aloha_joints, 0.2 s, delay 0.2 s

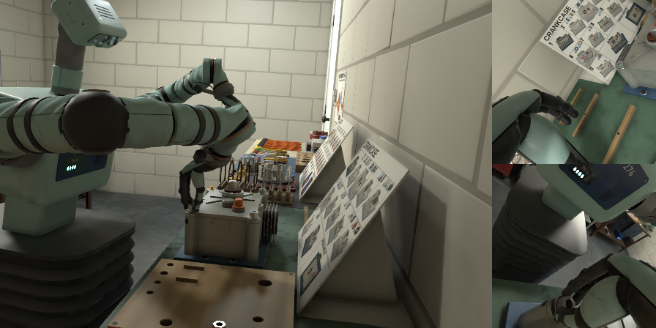R joints 101 46 -78 97 164 -96 -55, 398 -33 981, 0 0 -100, -87 49 0, 13, tips 13 26 105, 18 52 107, 3 52 106. L joints -32 93 71 129 125 -90 53, 364 361 1093, 1 0 -100, -98 19 -1, 66, tips 13 0 105, 20 -79 106, 5 -78 105. Torso joints 203. Camera 741 -872 1241, -26 95 -18, 96 28 6
[-0.555, 1.626, 1.239, 2.254, 2.180, -1.567, 0.933, 0.82, 0.013, 0.000, 0.105, 0.020, -0.079, 0.106, 0.005, -0.078, 0.105, 1.759, 0.807, -1.366, 1.690, 2.860, -1.679, -0.959, 0.17, 0.013, 0.026, 0.105, 0.018, 0.052, 0.107, 0.003, 0.052, 0.106, 0.203]

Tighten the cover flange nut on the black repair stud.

[-0.555, 1.627, 1.239, 2.254, 2.180, -1.566, 0.934, 0.82, 0.013, 0.000, 0.105, 0.020, -0.079, 0.106, 0.006, -0.079, 0.105, 1.739, 0.993, -1.380, 1.927, 2.542, -1.183, -0.581, 0.00, 0.014, 0.039, 0.101, 0.018, 0.040, 0.103, 0.003, 0.049, 0.105, 0.203]
